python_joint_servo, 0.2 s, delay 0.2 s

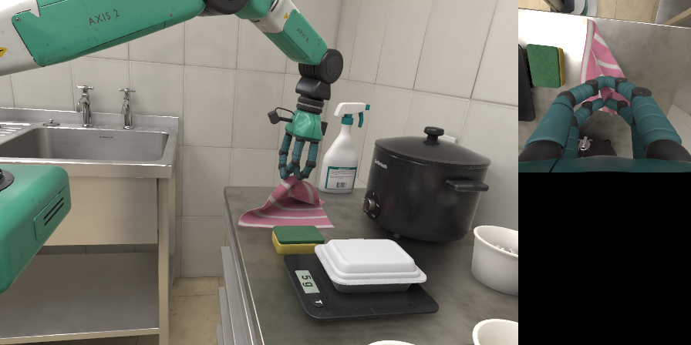R joints 60 58 60 4 69 -69, 369 -516 112, -1 14 -99, 99 12 0, 0, tips 18 -4 147, 18 5 148, -18 7 144, -18 -7 144. Torso joints 908. Camera -363 -280 357, 93 -20 -31, -18 -98 8
arm.servo_j([1.056, 1.017, 1.044, 0.061, 1.212, -1.203])
arm.gripper.move(0.000)
arm.move_thumb(0.018, -0.004, 0.147)
arm.move_index(0.018, 0.005, 0.148)
arm.move_middle(-0.018, 0.007, 0.144)
arm.move_ring(-0.018, -0.007, 0.144)
torso.move(0.908)

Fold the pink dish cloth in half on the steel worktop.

arm.servo_j([1.085, 0.879, 1.374, 0.097, 1.006, -1.001])
arm.move_thumb(0.018, 0.026, 0.126)
arm.move_index(0.018, -0.037, 0.114)
arm.move_middle(-0.018, -0.027, 0.120)
arm.move_ring(-0.018, 0.027, 0.120)
